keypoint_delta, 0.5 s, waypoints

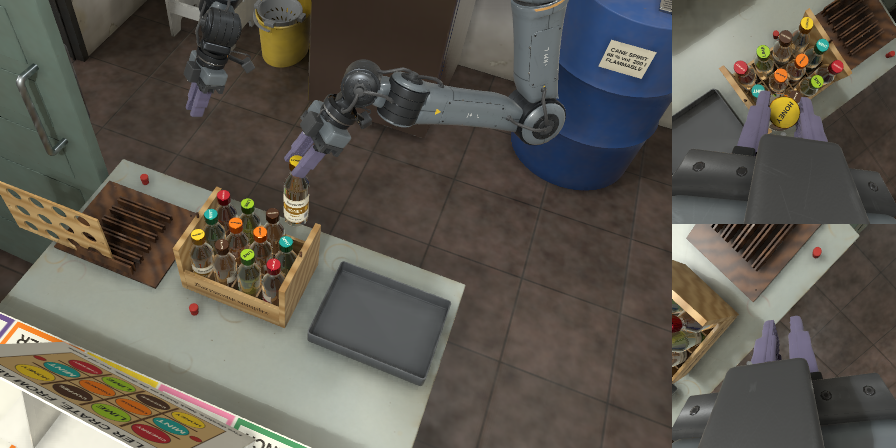R -261 1009 1073, -34 92 -21, -52 0 85, 15. L -20 908 821, -54 81 -23, -39 0 92, 29. Base. Camera 2134, 5 80 60, 100 -6 0

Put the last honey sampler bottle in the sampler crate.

R500500500 L504634499504500488495500510 B500500500
